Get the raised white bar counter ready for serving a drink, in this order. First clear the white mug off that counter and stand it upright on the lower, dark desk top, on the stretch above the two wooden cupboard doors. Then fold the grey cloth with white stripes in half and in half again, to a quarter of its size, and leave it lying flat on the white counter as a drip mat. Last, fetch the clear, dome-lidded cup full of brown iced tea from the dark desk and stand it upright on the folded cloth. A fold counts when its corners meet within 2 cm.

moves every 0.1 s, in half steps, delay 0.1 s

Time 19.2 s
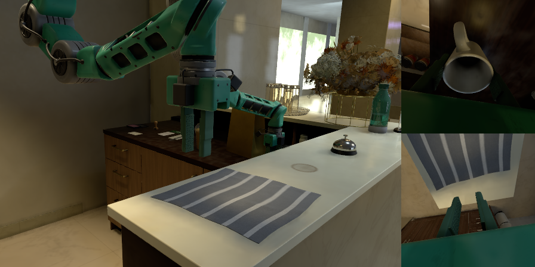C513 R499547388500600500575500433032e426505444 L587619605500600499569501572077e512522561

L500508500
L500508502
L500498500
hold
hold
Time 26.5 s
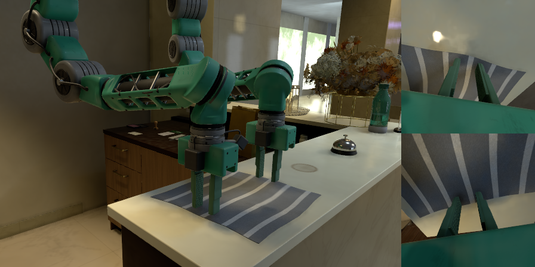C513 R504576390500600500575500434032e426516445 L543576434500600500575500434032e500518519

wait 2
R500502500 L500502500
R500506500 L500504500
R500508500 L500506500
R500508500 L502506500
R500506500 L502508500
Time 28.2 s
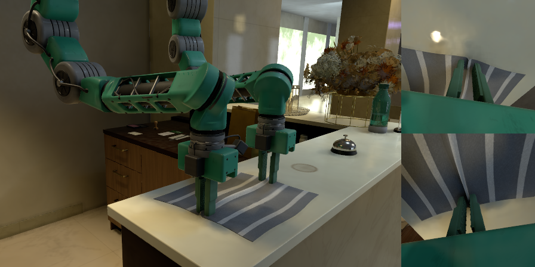C513 R504579390501600500575500434009e426517444 L543579434501600499575499434017e500519519

R498506500 L498508502500500500493
R498506500 L498508502500500500495
hold
hold
R502494498 L504492498
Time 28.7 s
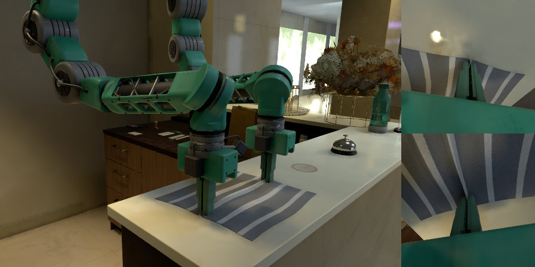C513 R504579390501600500575500434002e426517445 L543579434501600499575499434002e500519519

R507478493 L508478495
R518450484 L519450486
R528428477 L526428477
R533416472 L533414470
R537414468 L537414468
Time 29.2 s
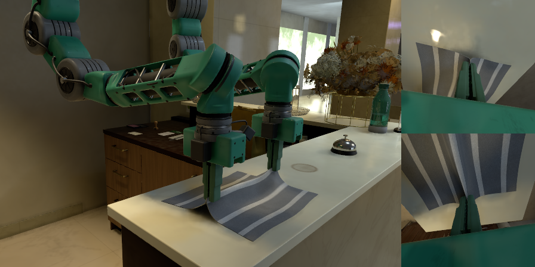C513 R508569387501600500575500434002e430515442 L547569431501600499575499434002e502516516

R540418465 L540418465
R544424463 L542422463
R537436470495500494500 L535436470495500494500
R522452481489500489500 L522452481491500487500
R498482500482500480500 L498484502484500480500
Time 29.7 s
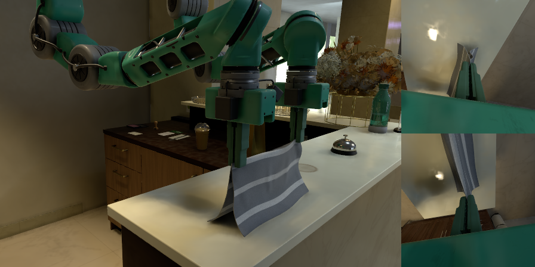C513 R518550379503600498575496434002e441507434 L556550423503600497575496434002e509506506

R483506514477500472500 L483504514477500474500
R471522525475500471500 L471522525475500471500
R465528530472500469500 L467528530472500469500
R465532530472500469500 L465532530472500469500
R461536532472500469500 L461536532472500469500
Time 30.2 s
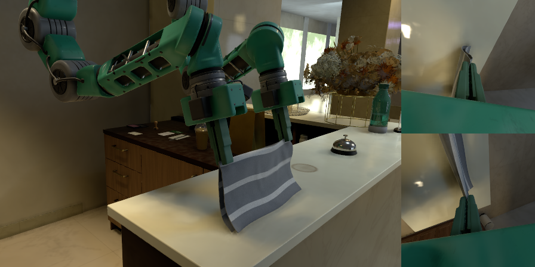C513 R512552383526594478570466438002e423516447 L551552427526594477571466438002e498518522

R463538532472500469500 L461540532474500469500
R462542534472498469500 L462544534472500469500
R462544534472500469500e380492565 L462546534472500469500e472510574
R461544532472500469500 L462544534472500469500
R463540530475500471500 L463540532473500471500
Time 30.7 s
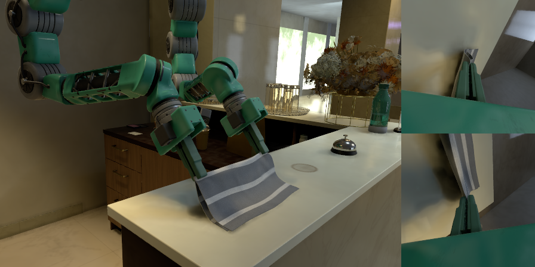C513 R503563392548577458558436449002e393517465 L541563436548577459558436449002e485526550

R465538530477500472500 L463540532475502473500
R465538528477500474500 L467538528479502474500
R469536528479498476500 L467538528479500476500
R473530525482498480500 L471530525482500482500
R482520518488500485516 L480522518487500487516
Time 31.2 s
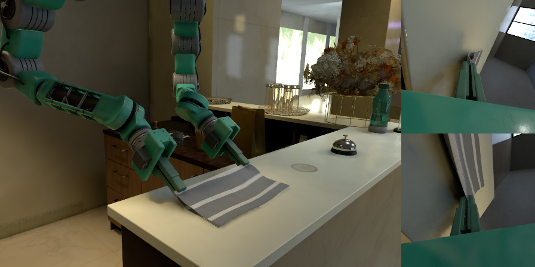C513 R494571398562558446543418462002e373511472 L533571443562557446543418463002e484525571

R491506509493500491500 L493506507493500493500
R498496502 L498498502
R502488498 L502488500
R502486498 L502488500
R492484505 L495486507
